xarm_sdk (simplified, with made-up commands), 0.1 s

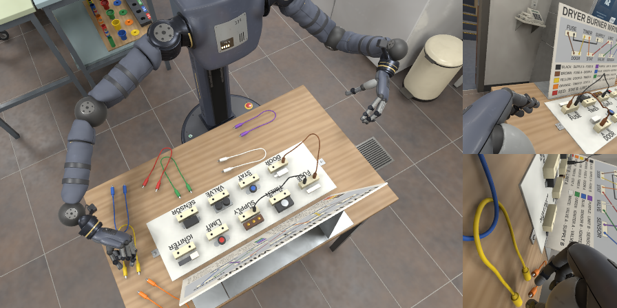R 585 -662 36, 74 -24 -63, 33 94 3, 10, tips 15 29 124, 16 64 125, 6 44 74, -10 40 66, -21 39 59. L 539 235 140, -15 -79 -59, -96 25 -9, 96, tips 15 12 123, 21 -106 124, 4 -106 125, -13 -107 122, -28 -104 102. Camera 941 -442 1131, -42 20 -89, 51 86 -4
right.set_servo_cartesian([584.8, -661.6, 35.9, 177.6, 50.8, 158.6])
right.set_gripper_position(89)
right.move_thumb(14.5, 28.8, 124.5)
right.move_index(15.5, 63.9, 125.0)
right.move_middle(6.2, 43.7, 74.1)
right.move_ring(-9.6, 40.3, 65.9)
right.move_little(-21.0, 39.2, 59.2)
left.set_servo_cartesian([539.2, 235.4, 139.8, -171.5, -53.4, -111.5])
left.set_gripper_position(850)
left.move_thumb(15.0, 12.0, 123.1)
left.move_index(21.1, -105.7, 124.2)
left.move_middle(4.0, -106.2, 125.3)
left.move_ring(-12.5, -106.9, 121.5)
left.move_little(-28.1, -104.4, 102.2)

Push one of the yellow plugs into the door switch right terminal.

right.set_servo_cartesian([586.0, -673.1, 29.9, 179.4, 51.5, 160.8])
right.set_gripper_position(91)
right.move_thumb(14.6, 28.3, 124.6)
right.move_index(15.4, 64.2, 125.0)
right.move_middle(6.2, 43.6, 74.1)
right.move_ring(-9.6, 40.0, 65.2)
right.move_little(-20.8, 39.2, 59.2)
left.set_servo_cartesian([539.2, 235.4, 139.7, -171.5, -53.4, -111.5])
